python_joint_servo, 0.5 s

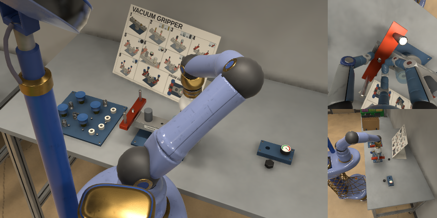R joints -109 -46 -109 122 -58 58 -40, 416 -115 116, -3 -5 -100, 29 96 -6, 20, tips 0 -29 147, 7 11 141, -6 11 141. Torso joints 570. Base. Camera -602 -137 1145, 73 9 -68, 13 -99 1
arm.servo_j([-1.903, -0.804, -1.908, 2.137, -1.010, 1.017, -0.691])
arm.gripper.move(0.020)
arm.move_thumb(0.000, -0.029, 0.147)
arm.move_index(0.007, 0.011, 0.141)
arm.move_middle(-0.006, 0.011, 0.141)
torso.move(0.570)
base.move(0.000, 0.000, 0.000)

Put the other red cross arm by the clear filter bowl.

arm.servo_j([-1.910, -0.809, -1.917, 2.138, -1.020, 1.011, -0.685])
arm.gripper.move(0.006)
arm.move_thumb(0.000, -0.004, 0.137)
arm.move_index(0.002, -0.004, 0.135)
arm.move_middle(0.000, -0.007, 0.133)
